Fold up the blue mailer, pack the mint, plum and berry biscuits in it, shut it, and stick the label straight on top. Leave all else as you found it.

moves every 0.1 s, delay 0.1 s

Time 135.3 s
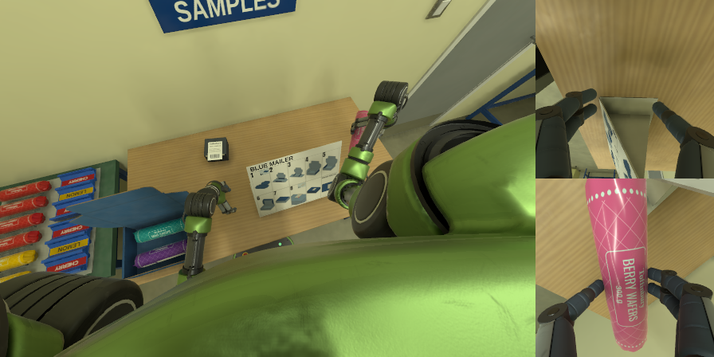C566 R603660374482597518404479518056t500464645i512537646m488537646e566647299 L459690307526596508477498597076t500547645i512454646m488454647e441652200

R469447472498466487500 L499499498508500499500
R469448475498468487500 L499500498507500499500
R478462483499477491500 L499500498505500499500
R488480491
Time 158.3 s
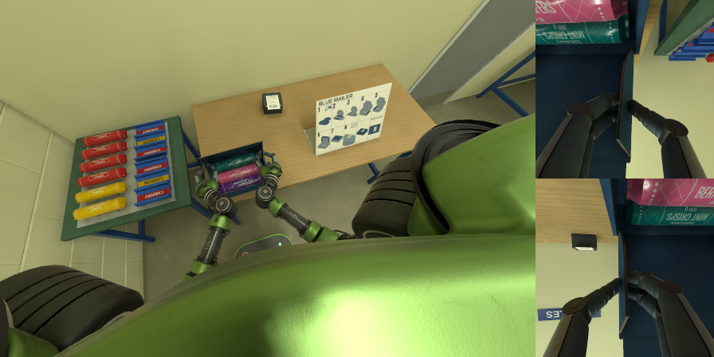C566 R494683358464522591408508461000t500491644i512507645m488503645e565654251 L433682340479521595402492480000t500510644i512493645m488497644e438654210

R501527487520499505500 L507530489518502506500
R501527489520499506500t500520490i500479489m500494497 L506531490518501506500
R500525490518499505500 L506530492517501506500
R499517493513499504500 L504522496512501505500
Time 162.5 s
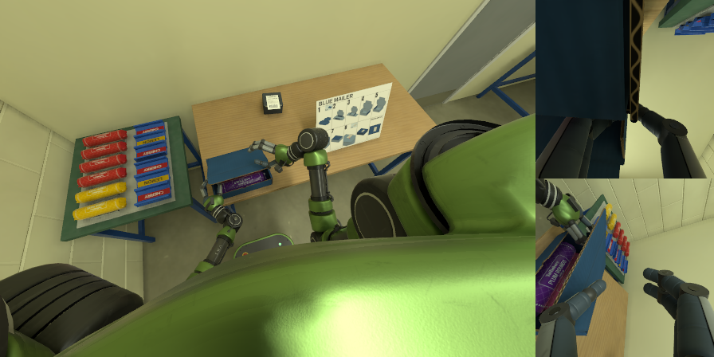C566 R488654339407530519477408531050t500466645i512533646m488533646e550656256 L434694334480492598403489479000t500510644i512495645m488495645e438655214

R503532493483507500500
R502533497483507500500
R501534502483507500500
R500533506483508500500t500498500
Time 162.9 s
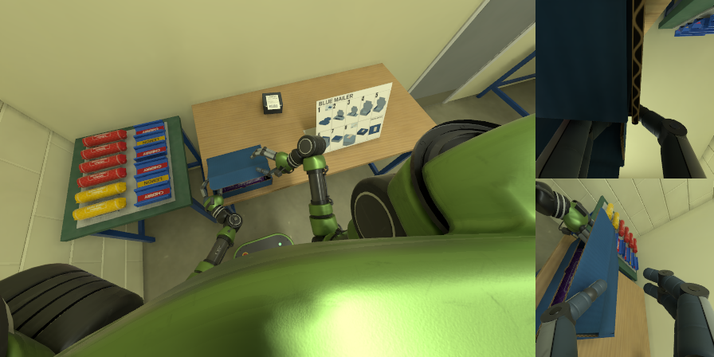C566 R489665337408534520479416550050t500467645i512533646m488533646e551656254 L434694334480493598403489479000t500509644i512494645m488495645e439655213

R498531511483508501500t500497501
R498526512487507500500
Rt500491502
Rt500490502 Lt500484492i500525483
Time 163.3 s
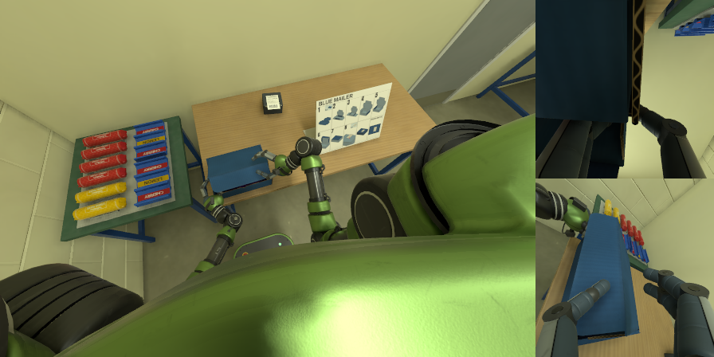C566 R489674341410538520484427566046t500471645i512533646m488533646e550656258 L433694334480492598403489479000t500509644i512494645m488495645e438655214

Rt500489502
hold
Rt500493501
hold
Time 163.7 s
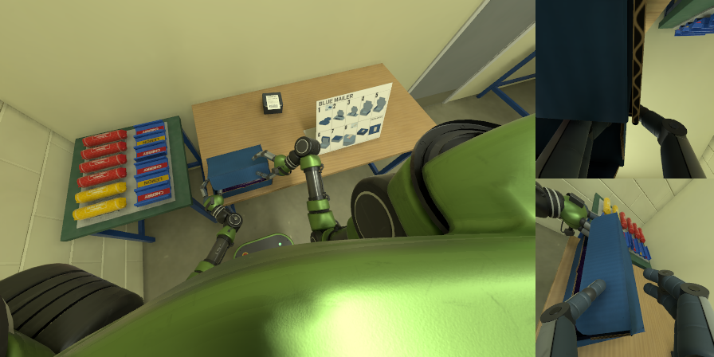C566 R489675341410538521485427567054t500463646i512533646m488533646e550656258 L434694334480492598403489479000t500509644i512494645m488495645e439655214

Rt500496500 Lt500489495i500518489m500503499
Lt500497499i500506498m500501500
Rt500498500 Lt500501500i500499500m500499500
L499499499t500502500i500498500m500498500
Rt500499500 Lt500502500i500498500m500497500
L499500499500500500500m500498500
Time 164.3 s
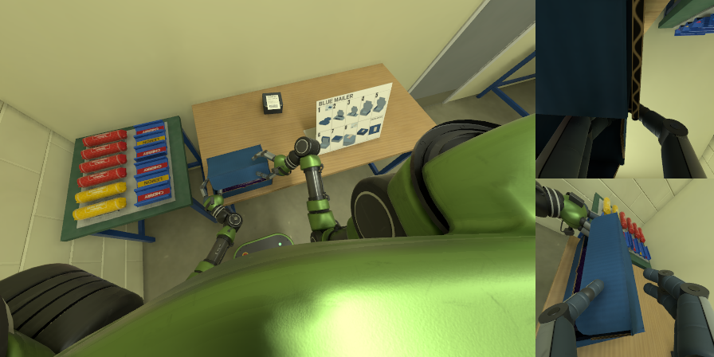C566 R489675341410538521485427567054t500462646i512533646m488533646e550656258 L433694334480492598403489479002t500511645i512492645m488493645e439655214

Rt500501500
Li500500499
Rt500502500 Lt500503500i500496499m500495500
R500501501 Lt500504500i500494500m500494501
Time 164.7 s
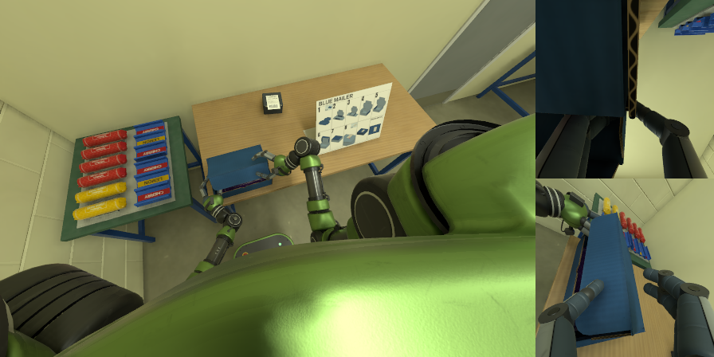C566 R489675341410538521485427567054t500462646i512533646m488533646e550656258 L433694334480492598403489479004t500512645i512491645m488492645e438655214

Rt500502499 Li500494501m500494501
Rt500503499 Lt500503501m500496501
L500500497t500503501i500497502m500496501
Rt500503500 L502500489i500498501
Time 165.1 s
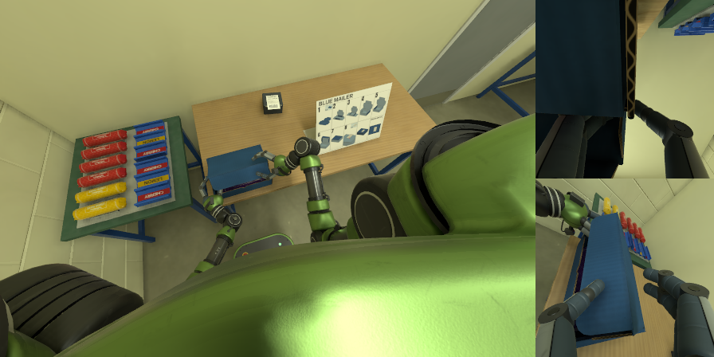C566 R489675341410538521485427567052t500464645i512533646m488533646e550656258 L433694334480492598403489479015t500517645i512484646m488485646e438655214

L504501478t500502500i500498500m500497500
L505502468m500498500
Rt500502500 L501501462i500499500
L483499461
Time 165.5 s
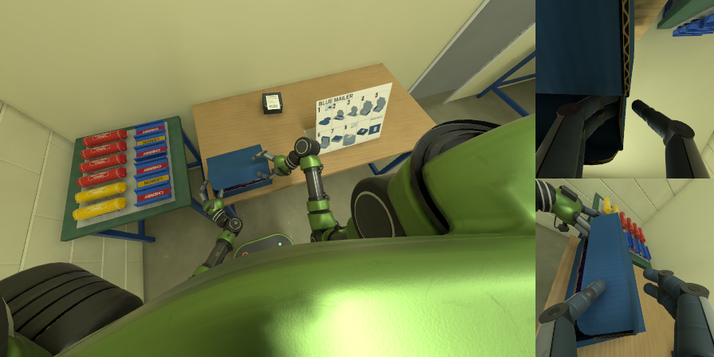C566 R489675341410538521485427567051t500465645i512533646m488533646e550656258 L434695326480493598403489479019t500519645i512483646m488483646e434653208

L465496462
L451494465
R500502501 L449494467
R502510500502498500500 L464495477
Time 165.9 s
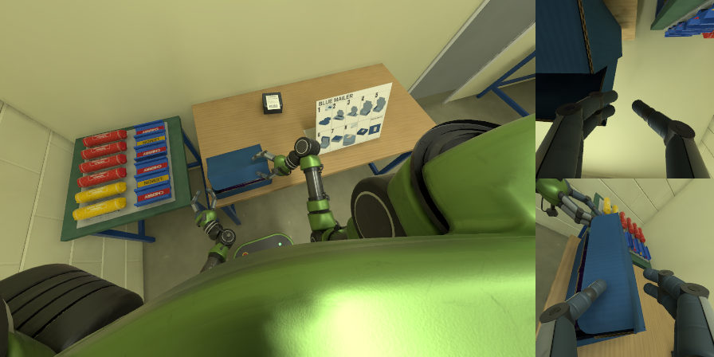C566 R489675341410538521485427567050t500466645i512533646m488533646e550656258 L423693314480493598403489479020t500519645i512482647m488481647e438649193

R504521498504495500500 L482498487
R505530497506494500500t500503500i500497500m500497500
R504534498507495500500t500506499i500495499m500495499 L499500500
R503534497508497501500t500510498i500491499m500491499
